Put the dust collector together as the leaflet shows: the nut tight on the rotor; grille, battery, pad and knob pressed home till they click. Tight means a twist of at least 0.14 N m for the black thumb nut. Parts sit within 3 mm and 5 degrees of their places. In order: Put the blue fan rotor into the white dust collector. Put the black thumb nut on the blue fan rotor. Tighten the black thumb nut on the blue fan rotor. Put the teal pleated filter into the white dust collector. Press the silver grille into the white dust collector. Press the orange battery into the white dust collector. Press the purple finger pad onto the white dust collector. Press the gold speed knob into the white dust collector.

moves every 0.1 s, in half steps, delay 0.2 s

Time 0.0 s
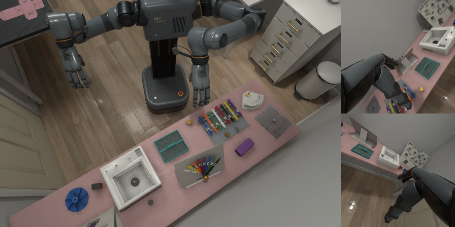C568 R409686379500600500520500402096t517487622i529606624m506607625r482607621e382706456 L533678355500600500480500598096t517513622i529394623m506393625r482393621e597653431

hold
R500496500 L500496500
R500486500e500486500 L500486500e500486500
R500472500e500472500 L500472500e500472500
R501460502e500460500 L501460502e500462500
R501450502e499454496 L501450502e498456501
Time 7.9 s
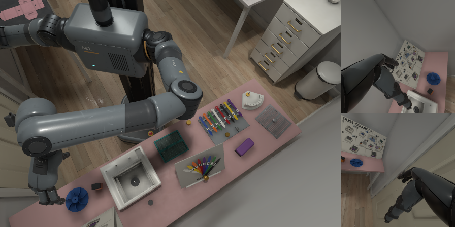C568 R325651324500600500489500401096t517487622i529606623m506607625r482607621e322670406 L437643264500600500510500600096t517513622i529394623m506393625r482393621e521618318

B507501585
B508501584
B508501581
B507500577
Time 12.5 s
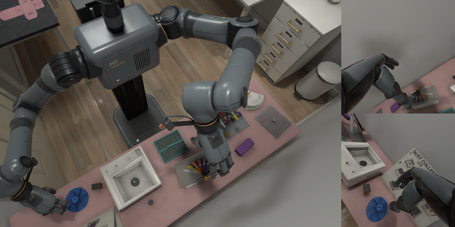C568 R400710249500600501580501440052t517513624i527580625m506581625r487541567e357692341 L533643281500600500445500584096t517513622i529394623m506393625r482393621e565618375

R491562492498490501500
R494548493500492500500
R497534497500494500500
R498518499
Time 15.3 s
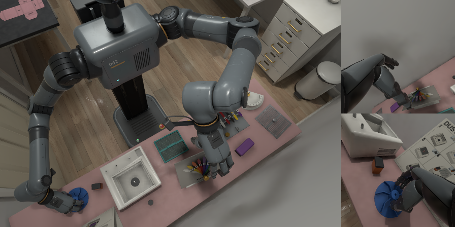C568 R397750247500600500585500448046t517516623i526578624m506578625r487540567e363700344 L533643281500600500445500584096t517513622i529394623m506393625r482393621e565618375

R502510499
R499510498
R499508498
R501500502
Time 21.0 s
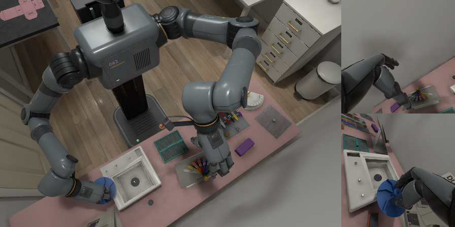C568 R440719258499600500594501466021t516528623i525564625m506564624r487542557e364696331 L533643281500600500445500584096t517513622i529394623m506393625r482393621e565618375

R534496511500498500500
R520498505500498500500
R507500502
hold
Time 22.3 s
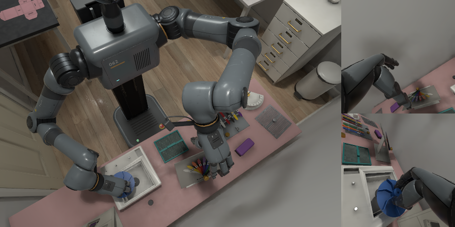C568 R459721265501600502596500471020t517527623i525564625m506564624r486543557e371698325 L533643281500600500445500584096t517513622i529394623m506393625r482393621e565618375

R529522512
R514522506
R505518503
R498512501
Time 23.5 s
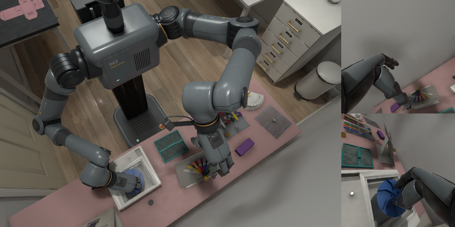C568 R466728268501600502596499473020t516527623i525564625m506564624r486543556e374701326 L533643281500600500445500584096t517513622i529394623m506393625r482393621e565618375

R500512500
R500512500
R498512501
R498512501
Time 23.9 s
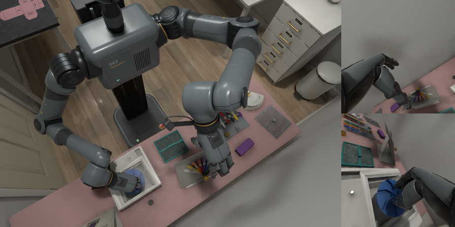C568 R466730267501600502596499473020t516527623i525564625m506564624r486543556e375702326 L533643281500600500445500584096t517513622i529394623m506393625r482393621e565618375

R500510500
R501510502
R499510502
R498512501
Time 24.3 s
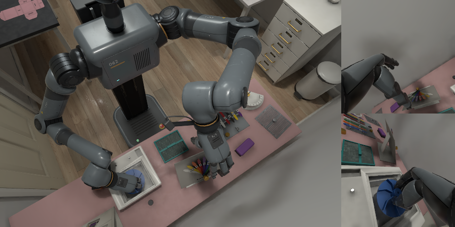C568 R466733268501600502596499473020t516527623i525564625m506564624r486543556e375702327 L533643281500600500445500584096t517513622i529394623m506393625r482393621e565618375

R500512500
R500510500
R500510500
R500510500
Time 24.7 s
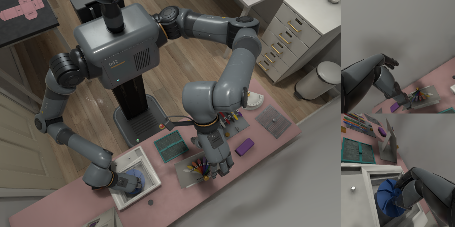C568 R465735268501600502596499473020t516527623i525564625m506564624r486543556e374703328 L533643281500600500445500584096t517513622i529394623m506393625r482393621e565618375

R500510500
R500510500
R500510500
R500512500
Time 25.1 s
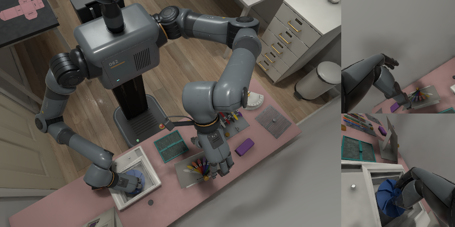C568 R465738267501600502596499473020t516527623i525564625m506564624r486543556e375703329 L533643281500600500445500584096t517513622i529394623m506393625r482393621e565618375

R501512502
R501512502
R500510500t504518495
R498510501
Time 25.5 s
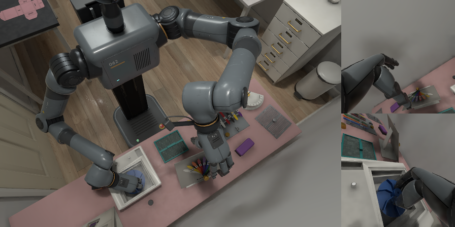C568 R466740268501600502596499473020t516527623i525564625m506564624r486543556e375704329 L533643281500600500445500584096t517513622i529394623m506393625r482393621e565618375

R498510501
R501512502
R500500500
hold
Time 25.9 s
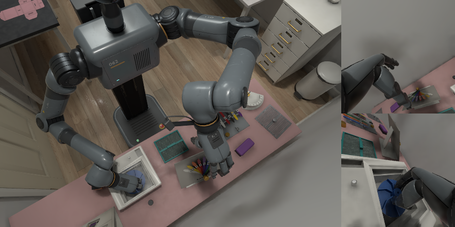C568 R466742268502600501596499473020t518527623i525564625m506564624r486543556e375704330 L533643281500600500445500584096t517513622i529394623m506393625r482393621e565618375

R498494501
R499498502
hold
Rt501518495
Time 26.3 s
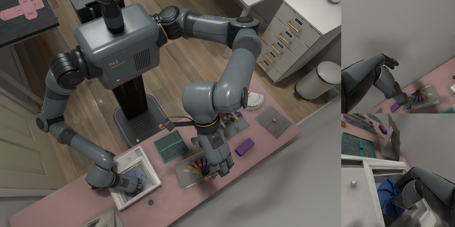C568 R465742268501600502596499473020t518527623i525564625m506564624r486543556e375704330 L533643281500600500445500584096t517513622i529394623m506393625r482393621e565618375

hold
R500504500
R500506500
R500508500
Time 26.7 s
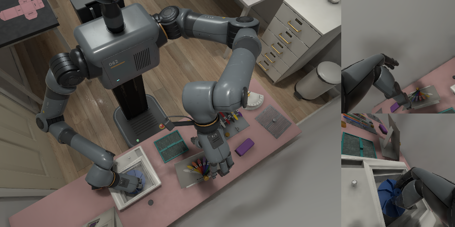C568 R465742268501600501596499473020t517527623i525564625m506564624r486543556e375704330 L533643281500600500445500584096t517513622i529394623m506393625r482393621e565618375

hold
R498502501
R498502501
R498504501
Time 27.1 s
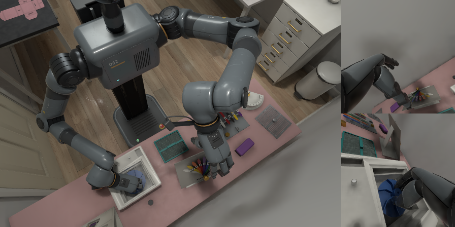C568 R466743268501600502596499473020t517527623i525564625m506564624r486543556e375704330 L533643281500600500445500584096t517513622i529394623m506393625r482393621e565618375

R498506501
R500506500
R500506500
R498506501
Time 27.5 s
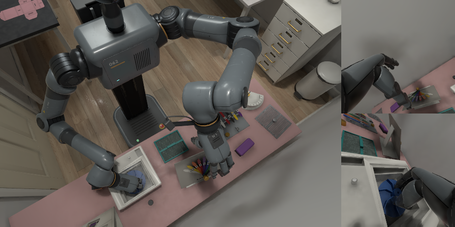C568 R466744268501600502596499473020t517527623i525564625m506564624r486543556e375704330 L533643281500600500445500584096t517513622i529394623m506393625r482393621e565618375

R498506501
R500506500
R500506500
R498506501
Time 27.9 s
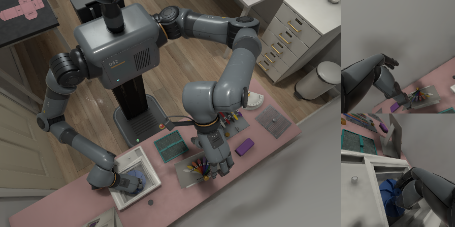C568 R466745268501600502596499473020t517528623i525564625m506564624r486543556e375705330 L533643281500600500445500584096t517513622i529394623m506393625r482393621e565618375

R498506501
R498506501
R498506501
R498508501
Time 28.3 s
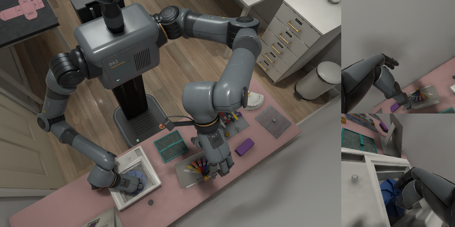C568 R466747268501600501596499473020t517528623i525564625m506564624r486543556e375705331 L533643281500600500445500584096t517513622i529394623m506393625r482393621e565618375

R500508500
R500506500
R498504501
R498506501
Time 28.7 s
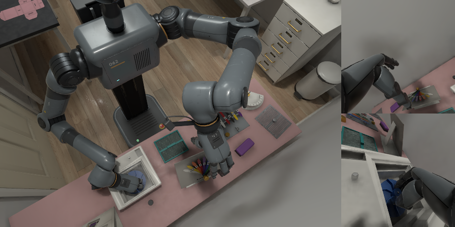C568 R466748268501600502596499473020t517528623i525564625m506564624r486543556e376705331 L533643281500600500445500584096t517513622i529394623m506393625r482393621e565618375

R498506501
R500506500
R500506500
R498506501
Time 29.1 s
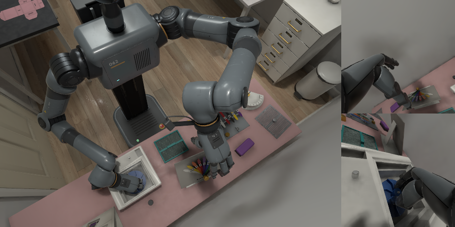C568 R466749268501600501596499473020t517527623i525564625m506564624r486543556e376705331 L533643281500600500445500584096t517513622i529394623m506393625r482393621e565618375

R498508501
R498506501502500501500
R498504501
R498502501t503517495
hold
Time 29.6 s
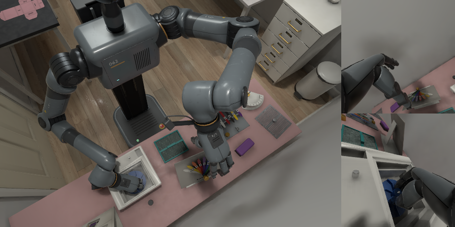C568 R466749268502600502596499473020t516527623i525564625m506564624r486543556e376705331 L533643281500600500445500584096t517513622i529394623m506393625r482393621e565618375

R499502502
R500500500
R499502498
R500504500
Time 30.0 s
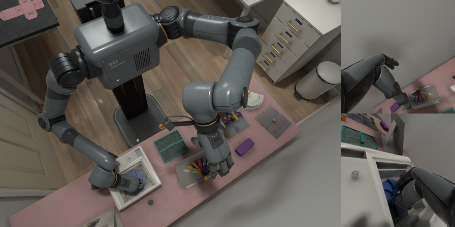C568 R466749268501600502596499473020t517527623i525564625m506564624r486543556e376705331 L533643281500600500445500584096t517513622i529394623m506393625r482393621e565618375

hold
R500506500
R499506498
R499502498
R498502499
R495502497
R496500499
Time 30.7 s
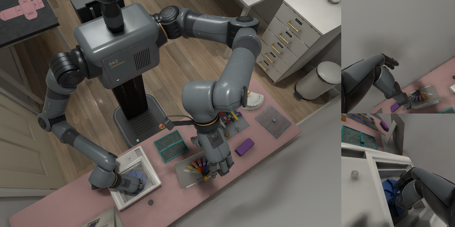C568 R466749268501600502596499473020t517527623i525564625m506564624r486543556e376705331 L533643281500600500445500584096t517513622i529394623m506393625r482393621e565618375

R496500501
R496502499
R498504499
R498506499
R499506498
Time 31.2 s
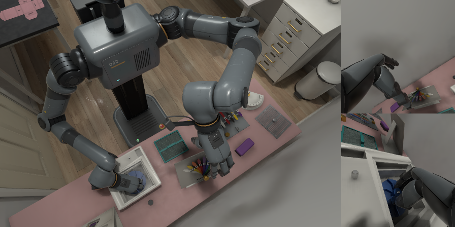C568 R466749267502600502596499473020t517527623i525564625m506564624r486543556e376705331 L533643281500600500445500584096t517513622i529394623m506393625r482393621e565618375

R499508498
R498506499
R497504503
R498504499
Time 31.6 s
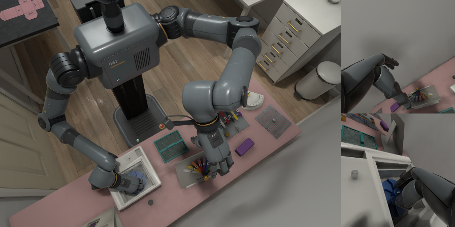C568 R466749267502600502596499473020t517527623i525564625m506564624r486543556e376705331 L533643281500600500445500584096t517513622i529394623m506393625r482393621e565618375

hold
R498506499
hold
R500508500
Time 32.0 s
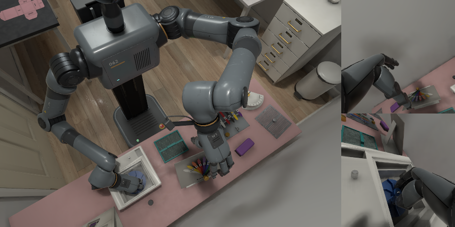C568 R466749267502600502596499473020t517527623i525564625m506564624r486543556e376705331 L533643281500600500445500584096t517513622i529394623m506393625r482393621e565618375

R498508501
R499504502
R500504500
R500506500
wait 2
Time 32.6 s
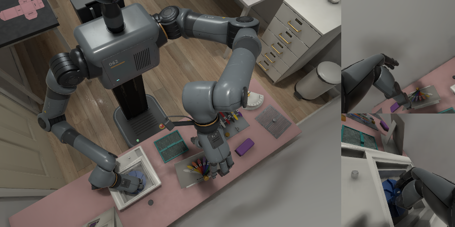C568 R466749267501600502596499473020t517527623i525564625m506564624r486543556e376705331 L533643281500600500445500584096t517513622i529394623m506393625r482393621e565618375

hold
R501504502
R503502503
hold
R502502499
R501500498
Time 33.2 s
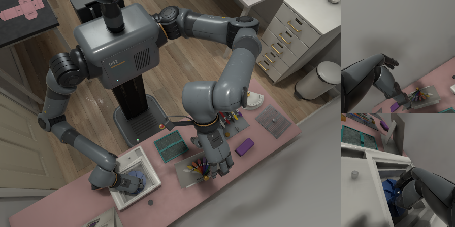C568 R466749268501600502596499473020t517527623i525564625m506564624r486543556e376705331 L533643281500600500445500584096t517513622i529394623m506393625r482393621e565618375

R502500499
R501498498
R499498496
R499502496
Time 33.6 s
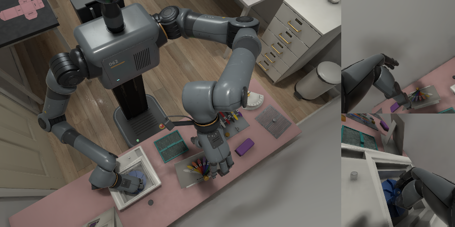C568 R466749268501600502596500473020t517527623i525564625m506564624r486543556e376705330 L533643281500600500445500584096t517513622i529394623m506393625r482393621e565618375

R501504498
R501506498
R499506498
R499506498t501518495m500496499
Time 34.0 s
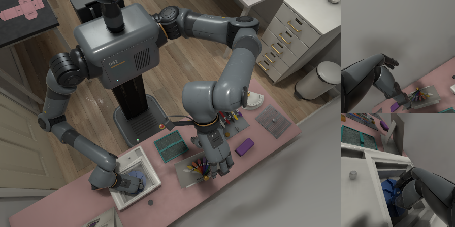C568 R466749267501600502596499473020t518527623i525564625m506563624r486543556e376705330 L533643281500600500445500584096t517513622i529394623m506393625r482393621e565618375

R501508498
hold
R500506500
hold
hold
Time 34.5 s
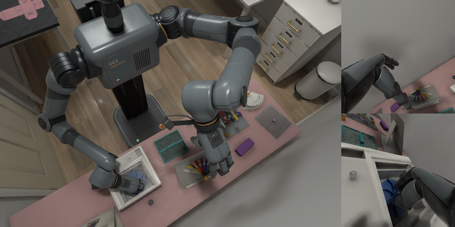C568 R466749267501600502596499473020t517527623i525563625m506563624r486543556e376705330 L533643281500600500445500584096t517513622i529394623m506393625r482393621e565618375

R498504499
R498502499
hold
R498506499
hold
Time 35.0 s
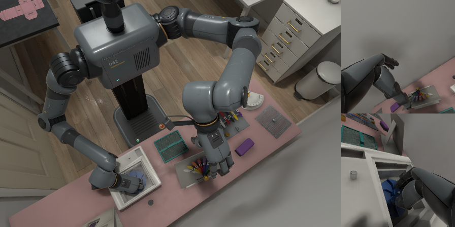C568 R466749267501600502596499473020t517527623i525564625m506563624r486543556e376705330 L533643281500600500445500584096t517513622i529394623m506393625r482393621e565618375

R498508501
hold
R495504497
R493504498
R491504498
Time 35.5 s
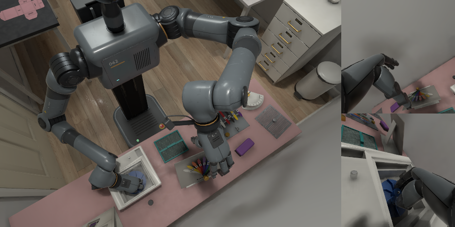C568 R466749267502600502596499473020t517527623i525564625m506564624r486543556e376705330 L533643281500600500445500584096t517513622i529394623m506393625r482393621e565618375

R492502500
R496502499
R498504501t501516496i499487496m500493498
R498506501
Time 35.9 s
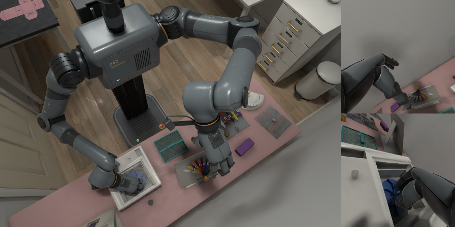C568 R465749267502600502596499473020t517528623i525565625m506565624r486543556e375705331 L533643281500600500445500584096t517513622i529394623m506393625r482393621e565618375

R498508501
hold
R496508499
R492506502
R492504502
R492504502
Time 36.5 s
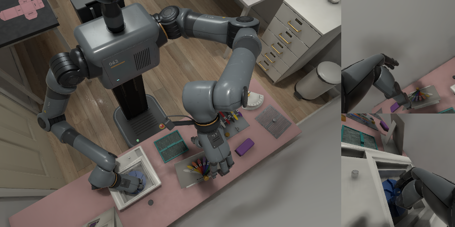C568 R466749267502600502596499473020t517528623i525564625m506564624r486543556e375705331 L533643281500600500445500584096t517513622i529394623m506393625r482393621e565618375

R493502504
R497502503
R499506502
hold
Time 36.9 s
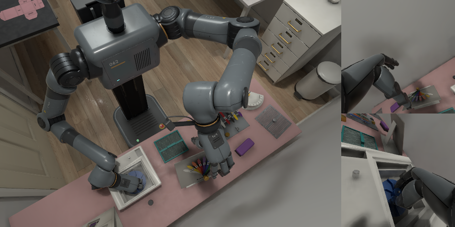C568 R465749268502600502596499473020t516528623i525565625m506565625r486543556e375705331 L533643281500600500445500584096t517513622i529394623m506393625r482393621e565618375

R498508501
hold
R497506505
R497504505
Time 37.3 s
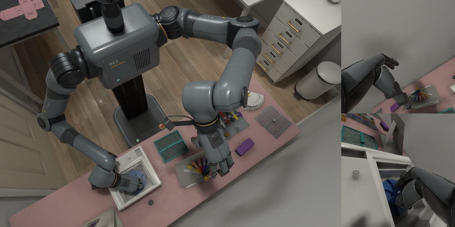C568 R465749268502600502596499473020t516528623i525564625m506565624r486543556e375705331 L533643281500600500445500584096t517513622i529394623m506393625r482393621e565618375

R497504505
R498502507
R500502506
R501504504
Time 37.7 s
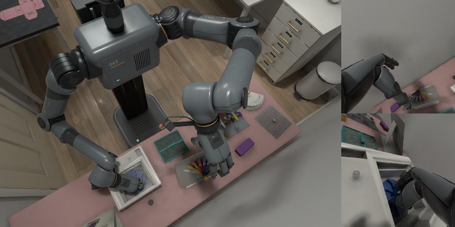C568 R465749268502600502596499472020t516528623i525564625m506565625r486543556e375705331 L533643281500600500445500584096t517513622i529394623m506393625r482393621e565618375

R501506502
hold
Rt503517495i499488496m500493497
R501506504
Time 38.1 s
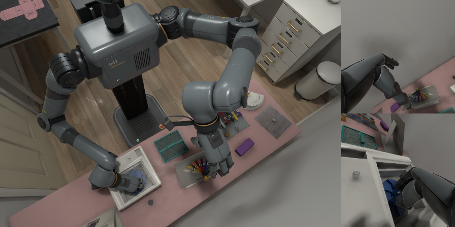C568 R466749268501600502596499473020t516527624i525564625m506564624r486543556e375705331 L533643281500600500445500584096t517513622i529394623m506393625r482393621e565618375

R502504506
R504504505
hold
R503500503
R501502504
R501504504t504518495i499489497
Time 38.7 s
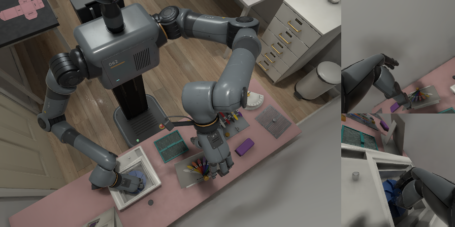C568 R466749268501600502596500472020t515527623i525563624m506564624r486543556e376705331 L533643281500600500445500584096t517513622i529394623m506393625r482393621e565618375

R501504502
R501506502
hold
R502506501
R504504501
R504504499
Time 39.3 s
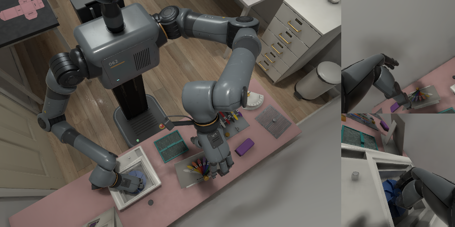C568 R466749268501600502596499473020t516527624i525563625m506564624r486543556e376705330 L533643281500600500445500584096t517513622i529394623m506393625r482393621e565618375

R504502499
R502500499
R500502500
R501504502
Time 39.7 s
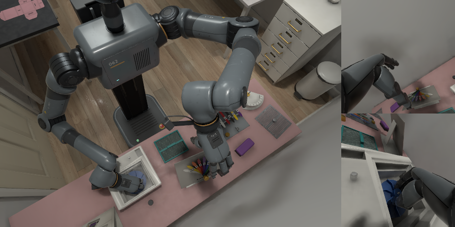C568 R466749268501600502596500473020t517526624i525563625m506563624r486543556e376705330 L533643281500600500445500584096t517513622i529394623m506393625r482393621e565618375

R501506502
hold
R500506500
R501504498
R501504496
R498502494
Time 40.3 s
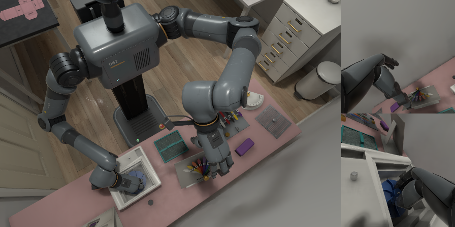C568 R466749267501600502596499473020t517526624i525563625m506563624r486543556e376705330 L533643281500600500445500584096t517513622i529394623m506393625r482393621e565618375

R498500494t503519495m500495499
R499500498
R500502500
R499506498
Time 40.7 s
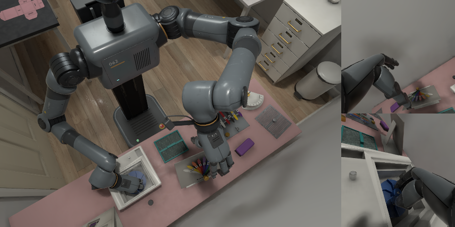C568 R466749267501600502596500473020t518526624i525563625m506563624r486543556e376705330 L533643281500600500445500584096t517513622i529394623m506393625r482393621e565618375

R500506500
R500506500
R499506498
R494504495
hold
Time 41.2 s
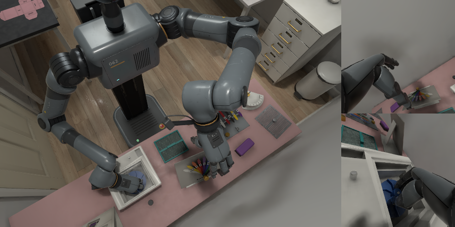C568 R466749267501600502596499473020t517526624i525563625m506563624r486543556e376705330 L533643281500600500445500584096t517513622i529394623m506393625r482393621e565618375

R494502495
R494500495
R495502497
R498504499
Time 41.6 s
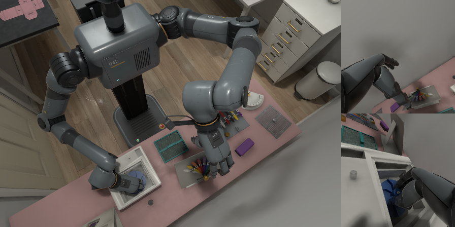C568 R466749267501600502596499473020t518527624i525564625m506563624r486543556e376705330 L533643281500600500445500584096t517513622i529394623m506393625r482393621e565618375

R498506499
hold
R498508499t500518495
R496506499
R491504498
